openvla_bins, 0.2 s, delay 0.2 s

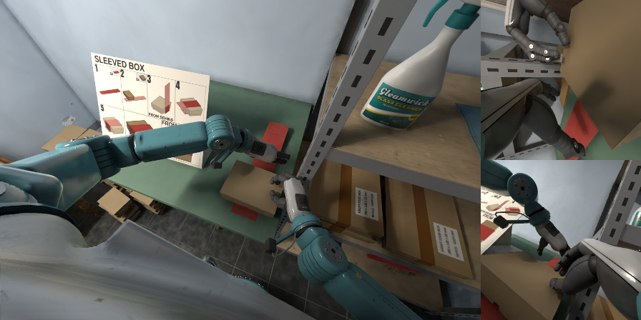R 96 78 549, -33 -3 94, 20 -98 4, 15, tips 15 32 124, 21 61 125, 4 62 125. L 88 -20 638, 24 -1 97, -92 -31 23, 96, tips 15 12 122, 21 -109 122, 4 -107 124. Base. Head 25 54. Camera 565, 0 -59 -81

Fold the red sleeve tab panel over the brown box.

128 128 128 128 128 128 77 129 129 128 128 128 128 128 128 128 137 104 137 109 117 99 255 128 128 128 128 128 128 128 128 128 128 128 128 128 128
